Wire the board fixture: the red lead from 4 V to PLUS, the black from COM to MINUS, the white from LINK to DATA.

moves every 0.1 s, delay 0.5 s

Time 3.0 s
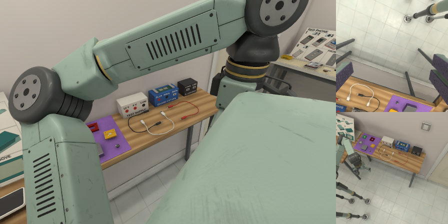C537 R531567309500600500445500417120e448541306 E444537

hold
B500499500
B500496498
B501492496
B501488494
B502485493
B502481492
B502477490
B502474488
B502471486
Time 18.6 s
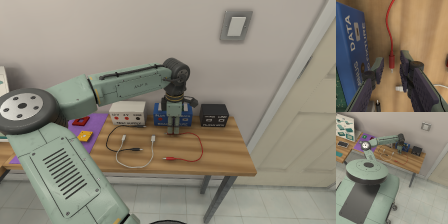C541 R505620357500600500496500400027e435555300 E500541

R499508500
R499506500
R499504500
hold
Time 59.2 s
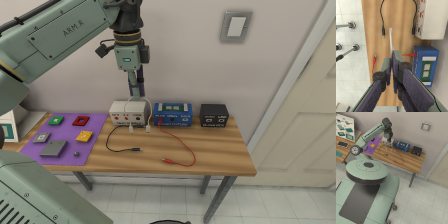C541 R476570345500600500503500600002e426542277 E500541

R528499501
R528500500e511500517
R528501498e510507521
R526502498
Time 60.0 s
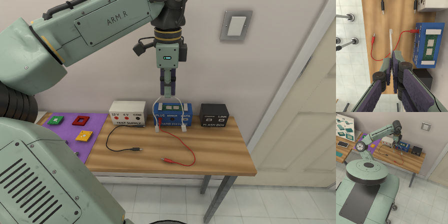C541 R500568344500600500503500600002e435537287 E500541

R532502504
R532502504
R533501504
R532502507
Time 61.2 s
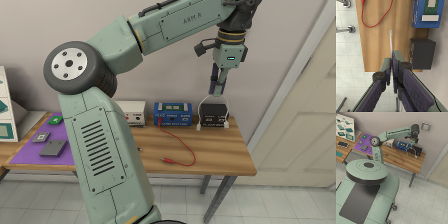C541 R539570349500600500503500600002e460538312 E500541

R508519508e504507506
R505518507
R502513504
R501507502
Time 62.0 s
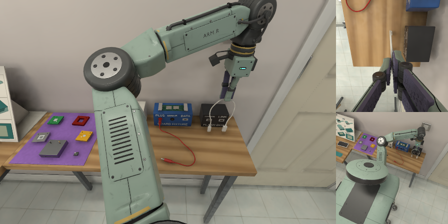C541 R550581356500600500503500600002e471544320 E500541

hold
hold
hold
hold
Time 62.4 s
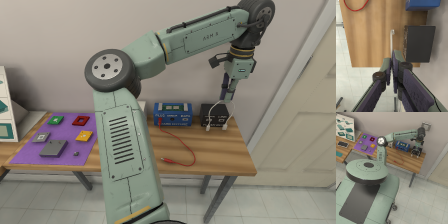C541 R551582357500600500503500600002e471545320 E500541

hold
hold
hold
hold
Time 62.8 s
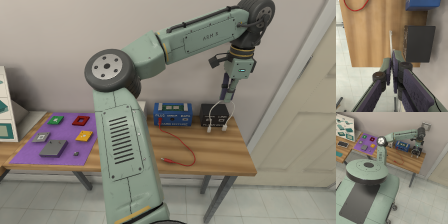C541 R551582357500600500503500600002e471545320 E500541

hold
hold
hold
hold
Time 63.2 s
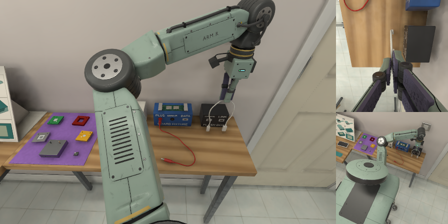C541 R551582357500600500503500600002e471545320 E500541

hold
hold
hold
hold
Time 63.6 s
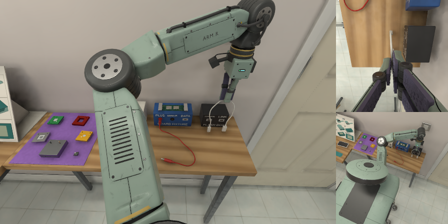C541 R551582357500600500503500600002e471545320 E500541

hold
hold
hold
hold
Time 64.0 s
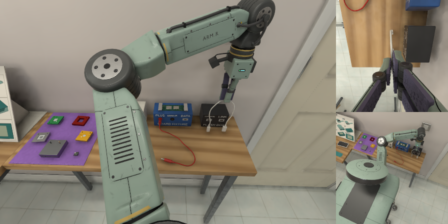C541 R551582357500600500503500600002e471545320 E500541

hold
hold
hold
hold
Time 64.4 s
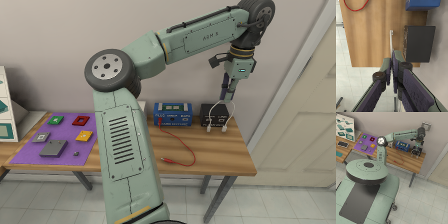C541 R551582357500600500503500600002e471545320 E500541

hold
R500503499
R499507498
R499510496
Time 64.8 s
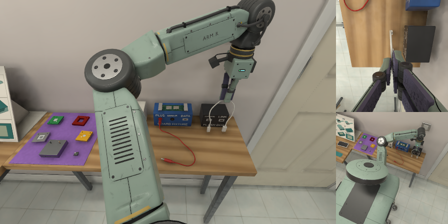C541 R551582357500600500503500600002e471545320 E500541

R499512493
R498511488e492501498
R498510485
R499508482
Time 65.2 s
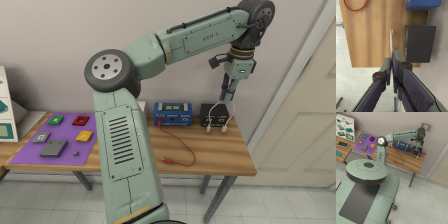C541 R551583356500600500503500600002e471545320 E500541

R499508479499500500500
R499507478e492499495
R499507479
R499509480
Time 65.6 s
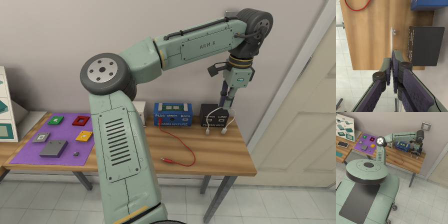C541 R550588352500600500503500600002e468547320 E500541

R500510481
R500511483
R499511483
R499511484e495501498
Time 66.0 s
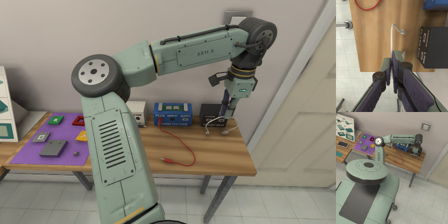C541 R550591344500600500503500600002e465546319 E500541

R500512485
R501513485
R501515484
R500516486
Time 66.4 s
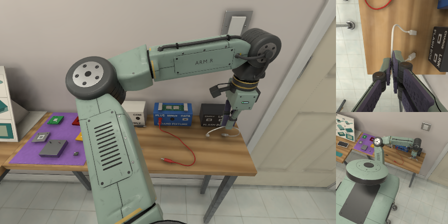C541 R549595336500600500503500600002e462547318 E500541

R499517488
R500517489e498503500
R500517490
R499517491
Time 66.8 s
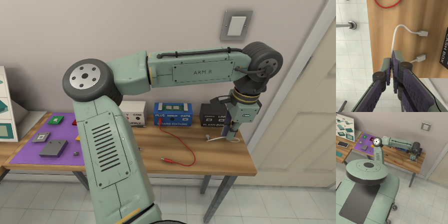C541 R550601329500600500503500600002e460548317 E500541

R499519491
R500520491
R501520491e501504503
R501519493
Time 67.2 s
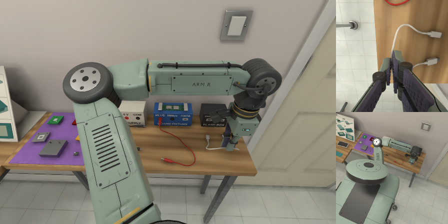C541 R550608324500600500503500600002e459550318 E500541

R500518496
R499517497
R500514498
R500510498
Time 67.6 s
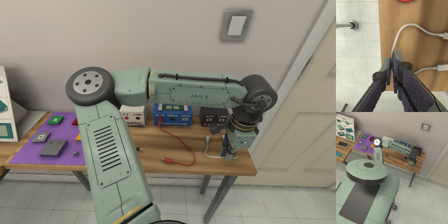C541 R549616320500600500503500600002e459553319 E500541

R500508499
hold
R500501500
hold
